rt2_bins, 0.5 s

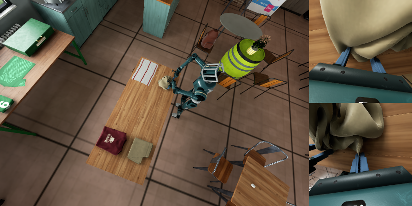R 421 -185 823, 10 36 -93, 19 -92 -33, 3. L 430 -10 800, 10 -3 -99, -34 -94 -1, 58. Base. Camera 555 1141 2724, 0 -37 -93, -92 -37 15

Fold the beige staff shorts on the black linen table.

0 128 128 128 128 128 128 249 128 128 125 128 128 128 120 128 128 128
